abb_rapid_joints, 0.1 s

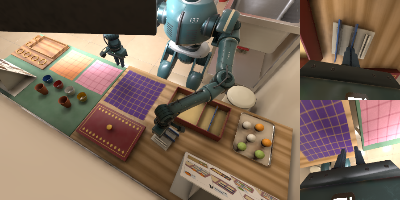R joints 89 65 -82 121 93 -96 56, 382 -265 122, 0 0 -100, 0 -100 0, 26. L joints 79 17 -78 52 76 -91 114, 608 155 34, 0 1 -100, 99 -16 0, 2. Torso joints 303. Base. Camera 860 268 785, -44 -31 -85, -51 86 -5
T_ROB_R: MoveAbsJ [88.6,65.0,-82.1,121.0,92.9,-96.0,56.2], vmax, fine, tool0;
T_ROB_R: g_MoveTo 26.2;
T_ROB_L: MoveAbsJ [79.2,17.2,-78.2,51.9,76.0,-90.5,114.3], vmax, fine, tool0;
T_ROB_L: g_MoveTo 2.1;
Set_torso [303.0];
Set_base [0.0,0.0,0.0];

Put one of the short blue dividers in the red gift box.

T_ROB_L: MoveAbsJ [79.8,17.4,-77.9,52.3,76.2,-91.4,114.5], vmax, fine, tool0;
T_ROB_L: g_MoveTo 0.0;
